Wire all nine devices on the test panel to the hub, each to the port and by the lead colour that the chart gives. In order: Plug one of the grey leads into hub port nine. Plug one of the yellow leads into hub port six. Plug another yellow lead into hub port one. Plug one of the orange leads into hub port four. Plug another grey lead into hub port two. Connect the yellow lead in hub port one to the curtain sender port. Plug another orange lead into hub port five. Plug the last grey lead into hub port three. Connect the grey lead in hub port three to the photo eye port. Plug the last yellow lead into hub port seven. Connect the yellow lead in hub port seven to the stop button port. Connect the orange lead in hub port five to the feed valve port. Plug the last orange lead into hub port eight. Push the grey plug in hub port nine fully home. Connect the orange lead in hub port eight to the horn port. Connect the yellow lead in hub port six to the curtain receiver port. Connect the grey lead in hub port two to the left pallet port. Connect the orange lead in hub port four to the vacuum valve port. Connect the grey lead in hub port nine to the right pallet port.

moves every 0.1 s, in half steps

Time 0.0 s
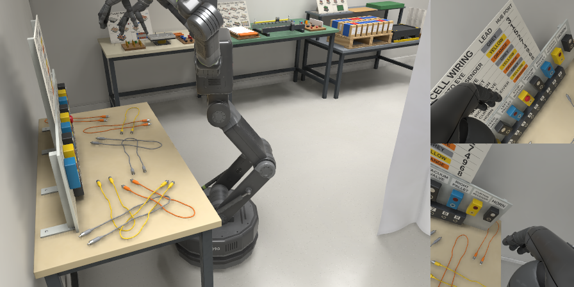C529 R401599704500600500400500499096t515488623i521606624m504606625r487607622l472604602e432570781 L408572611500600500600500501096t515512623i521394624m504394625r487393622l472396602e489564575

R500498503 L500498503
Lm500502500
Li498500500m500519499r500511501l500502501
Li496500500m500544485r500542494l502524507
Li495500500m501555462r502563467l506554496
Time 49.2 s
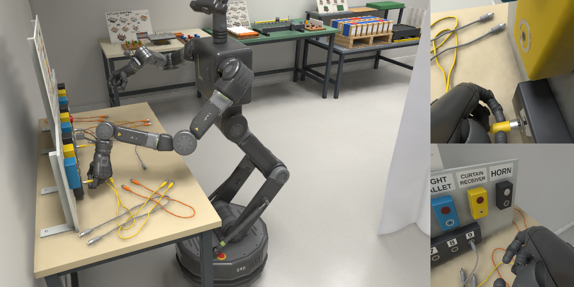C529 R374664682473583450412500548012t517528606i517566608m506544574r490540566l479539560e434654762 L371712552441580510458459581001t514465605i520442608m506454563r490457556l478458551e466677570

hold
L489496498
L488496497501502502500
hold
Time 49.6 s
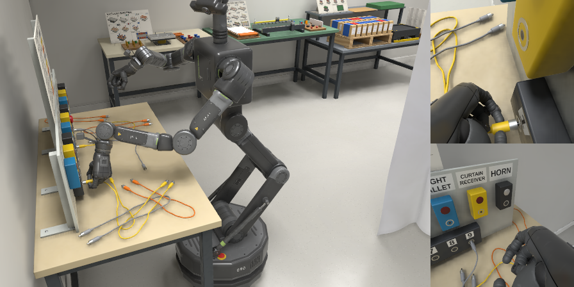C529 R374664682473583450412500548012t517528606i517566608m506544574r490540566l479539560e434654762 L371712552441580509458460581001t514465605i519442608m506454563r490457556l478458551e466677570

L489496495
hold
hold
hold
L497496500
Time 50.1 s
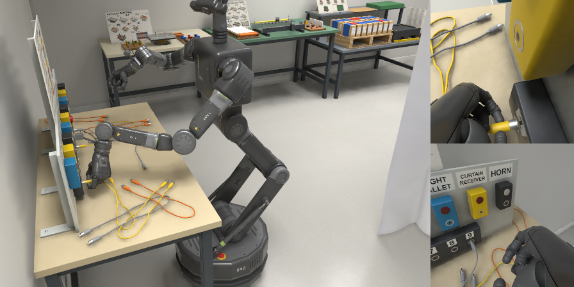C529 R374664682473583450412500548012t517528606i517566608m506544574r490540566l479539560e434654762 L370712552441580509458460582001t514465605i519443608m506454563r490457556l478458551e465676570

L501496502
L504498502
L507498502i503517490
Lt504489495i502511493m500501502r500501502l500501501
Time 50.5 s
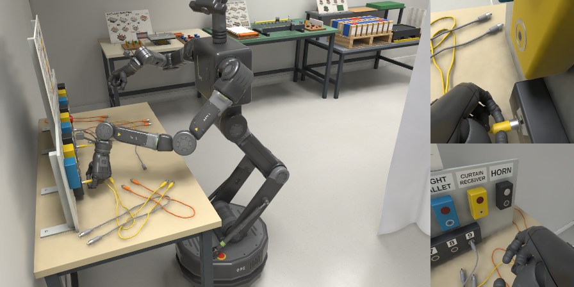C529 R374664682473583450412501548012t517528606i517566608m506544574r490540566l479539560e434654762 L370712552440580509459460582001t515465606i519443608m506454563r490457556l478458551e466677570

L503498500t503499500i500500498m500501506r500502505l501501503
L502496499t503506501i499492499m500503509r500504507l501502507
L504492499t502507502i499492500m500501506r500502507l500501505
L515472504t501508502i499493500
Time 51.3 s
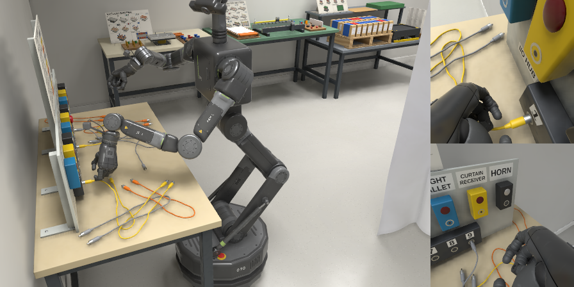C529 R374664682474583450412501548012t517528606i517566608m506544574r490540566l479539560e434654762 L379702556442580515470462588013t517473607i517433608m506456574r490460566l478460558e473679562

L557482530490564500500e567514449
L550492535490564500500e565510453
L547496537491562501500l501501501
L545500539492550503500
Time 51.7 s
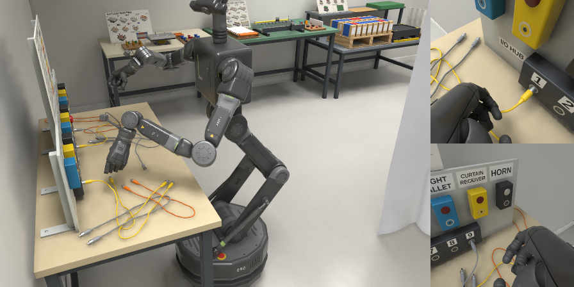C529 R374664682473583450412501548012t517528606i517566608m506544574r490540566l479539560e435654762 L390700564453582533512469594012t517472607i517434608m506456574r490460566l478461559e487681553

L542498537495534504500
L528500524498516501500
hold
hold
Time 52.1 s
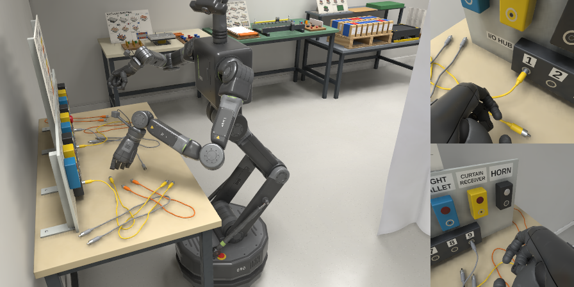C529 R374664682473583450412501548012t517528606i517566608m506544574r490540566l479539560e435654762 L396700570457582538527472592012t517472607i517434608m506456574r490460566l479461560e493682551

hold
hold
hold
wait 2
B500500498
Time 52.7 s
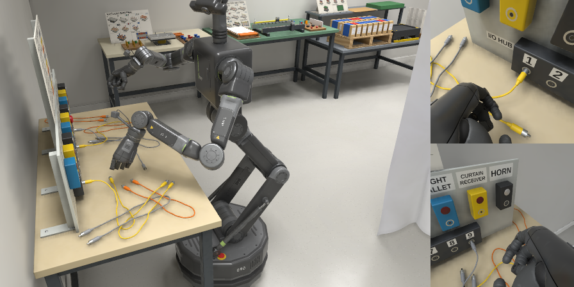C529 R374664682473583450412501548012t517528606i517566608m506544574r490540566l479539560e434654762 L395700569457582538526471592012t517472607i517434608m506456574r490460566l479461560e492682551

L500500497 B499498490
B498496479
B497493467
B497491456
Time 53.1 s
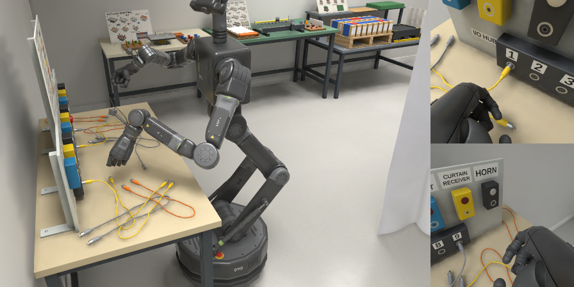C529 R376664692470583453416500554012t517528606i517566608m506544574r490540566l479539560e441654767 L390700579460582541533471590012t517472607i517434608m506456574r490460566l479461560e487682553

B496489446
B495488438
B494486431
B494485424
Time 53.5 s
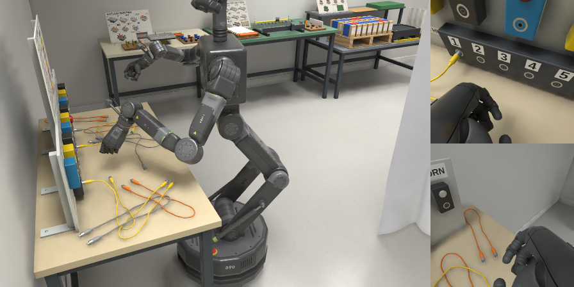C529 R386664721462583459427501569012t517528606i517566608m506544574r490540566l479539560e462654781 L379700606468582547549471582012t517472607i517434608m506456574r490460566l479461560e471682562

B493485421
B493484418
B493484418
B493484417
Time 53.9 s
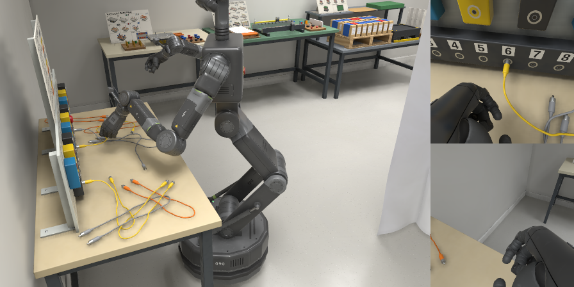C529 R407664753453583469445501584012t517528606i517566608m506544574r490540566l479539560e494654794 L373700644480582553567471569012t517472607i517434608m506456574r490460566l479461560e452682579

B493484421
B493485424
B494486431
R499498496502500499500 L500498497 B495488438
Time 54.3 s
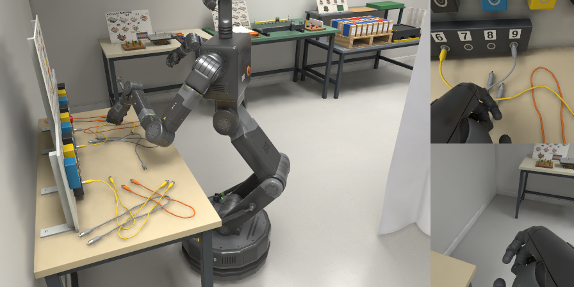C529 R431664777448583479464501593012t517528606i517566608m506544574r490540566l479539560e526654799 L375700678492582556580471553012t517472607i517434608m506456574r490460566l479461560e438682598

B496489446
B496492457
B497494467
B498496478
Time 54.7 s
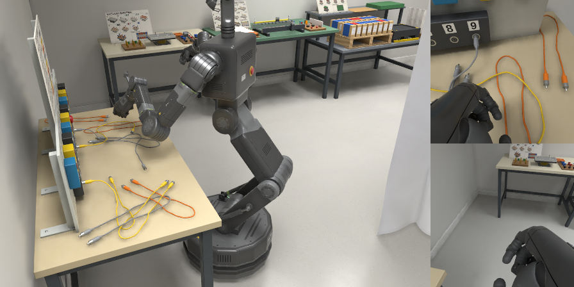C529 R447664788446583486475500597012t517528606i517566608m506544574r490540566l479539560e545654798 L379700696499582557585471543012t517472607i517434608m506456574r490460566l479461560e432682611

B500498490
R499498498
hold
hold
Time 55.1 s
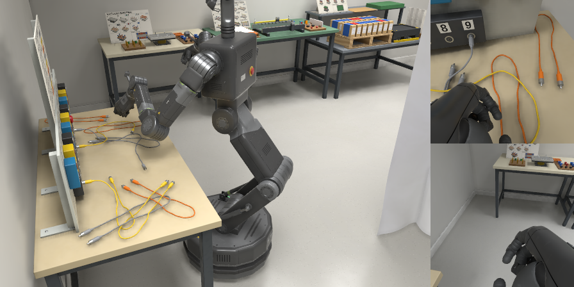C529 R448664789446583487476500597012t517528606i517566608m506544574r490540566l479539560e548654798 L379700697499582557586471543012t517472607i517434608m506456574r490460566l479461560e431682613

hold
hold
L513502511500514503500
L522506523499528506500
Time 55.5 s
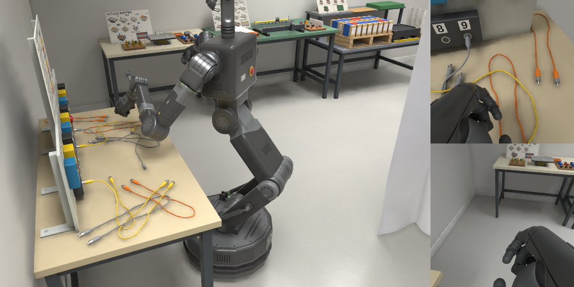C529 R448664789446583487476500597012t517528606i517566608m506544574r490540566l479539560e548654798 L381700699502582557589473537012t517472607i517434608m506456574r490460566l479461560e431682613

L523506525500544507500
L515504521501554509500
L510504517500560510500
L509504516503562510500
